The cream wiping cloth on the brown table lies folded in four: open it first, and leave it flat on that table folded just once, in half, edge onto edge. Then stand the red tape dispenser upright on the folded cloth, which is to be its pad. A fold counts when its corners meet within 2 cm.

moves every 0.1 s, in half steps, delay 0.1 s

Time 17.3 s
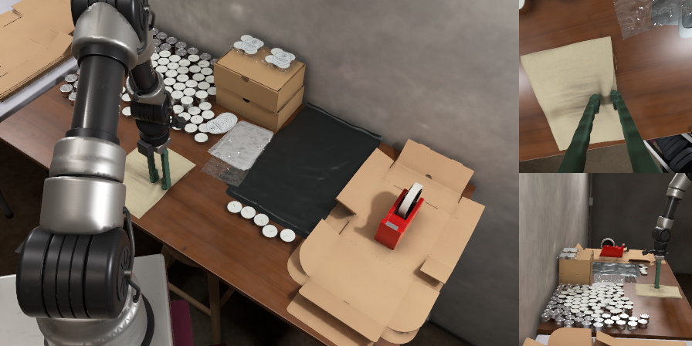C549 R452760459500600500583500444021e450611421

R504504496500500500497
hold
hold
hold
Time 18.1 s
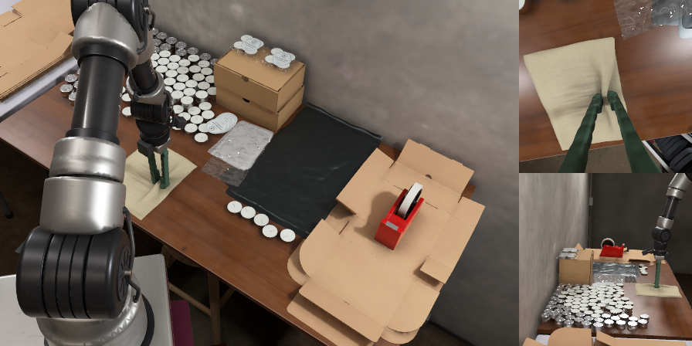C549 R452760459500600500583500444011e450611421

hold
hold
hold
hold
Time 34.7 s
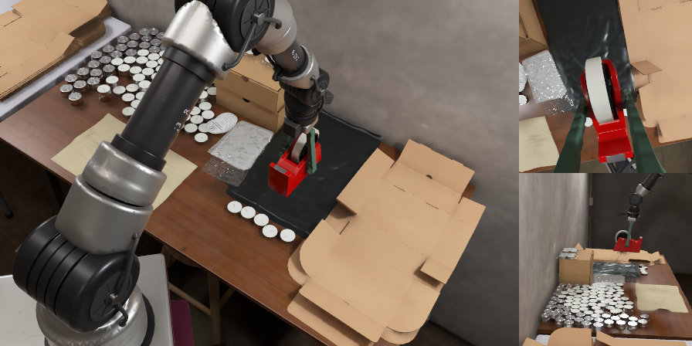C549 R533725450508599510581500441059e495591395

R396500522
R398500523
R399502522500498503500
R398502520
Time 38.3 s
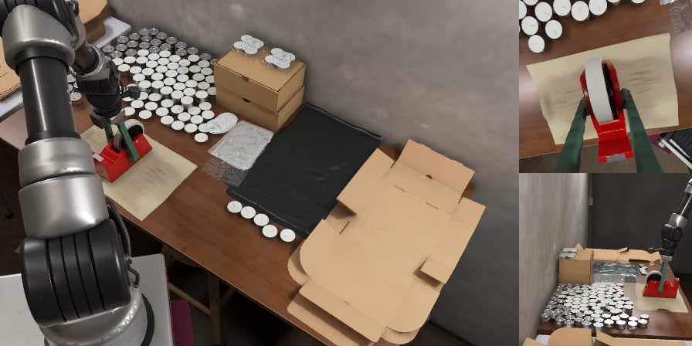C549 R427751477506599510582500443059e421611417

R501492496
hold
hold
hold
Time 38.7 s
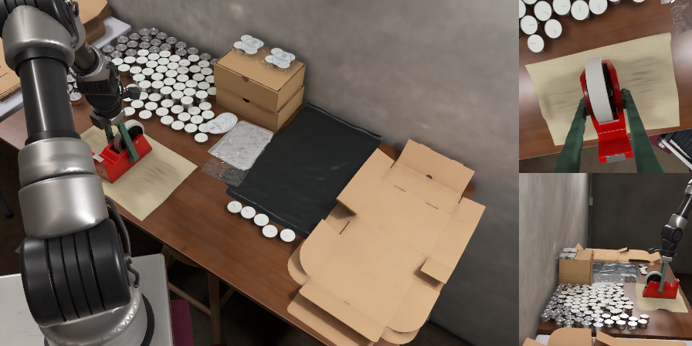C549 R427752477507599510582500443059e421612417

hold
hold
R500498497500500500537
hold
hold
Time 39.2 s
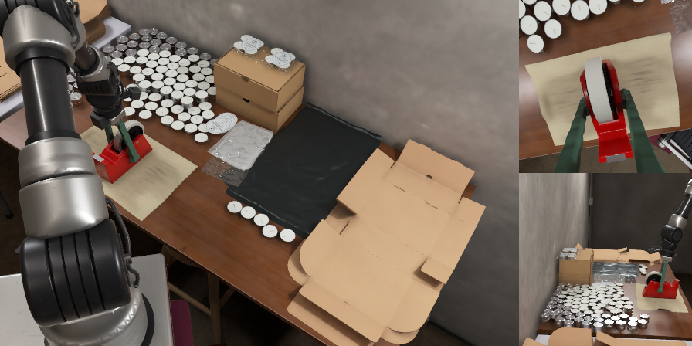C549 R426752477507599510582501443063e421612417

hold
hold
hold
hold
R501484496
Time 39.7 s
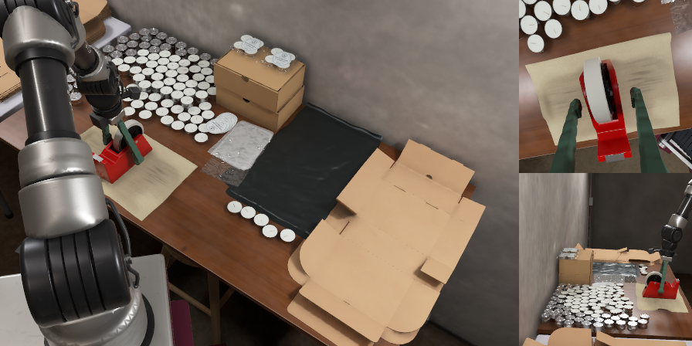C549 R426752477507599510582500443096e421612417

R500466494
R497442492
R497426489
R497416489
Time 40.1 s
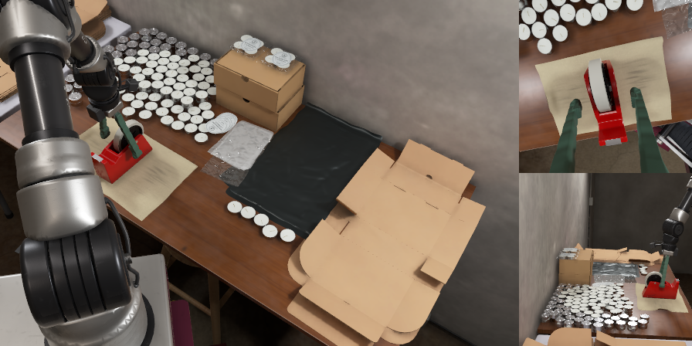C549 R426743476506599511582501443096e421606414

R495414490
R495416490
R498422490
R497432492
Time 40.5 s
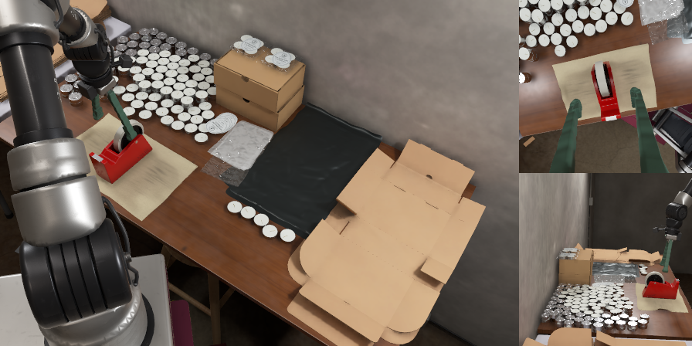C549 R425724475506599511582501443096e421593406

R498442493
R500462494
hold
hold
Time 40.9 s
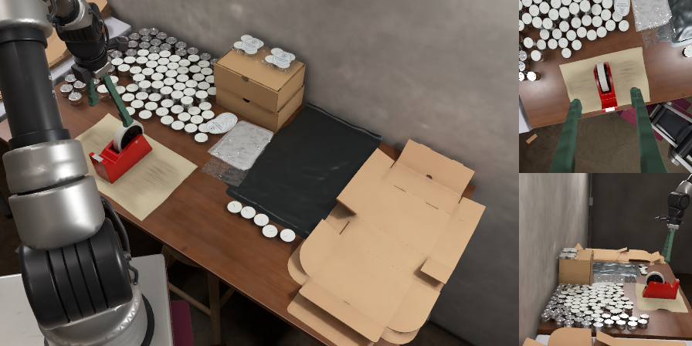C549 R425714474506599510582501443096e422586400

hold
hold
hold
hold
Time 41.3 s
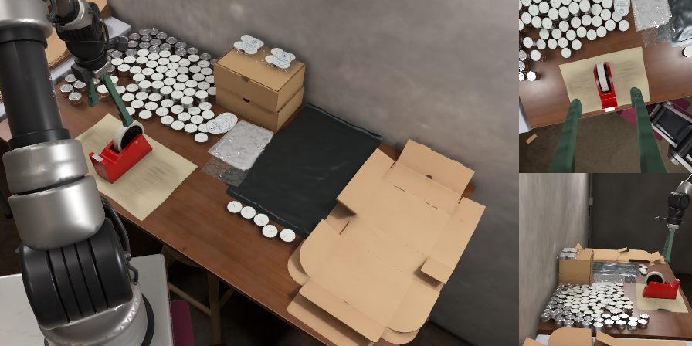C549 R425714474506599510582500443096e421586400

hold
hold
hold
hold
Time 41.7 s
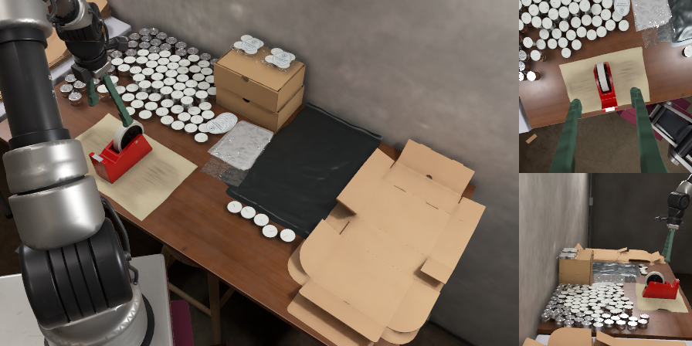C549 R424714474506599510582500443096e421586400

hold
hold
hold
hold
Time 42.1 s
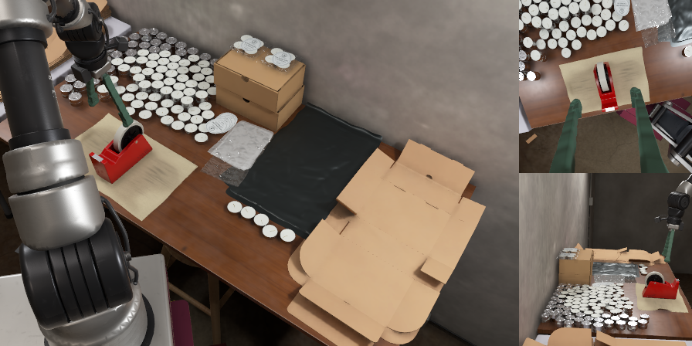C549 R424714474506599510582500443096e421586400

done
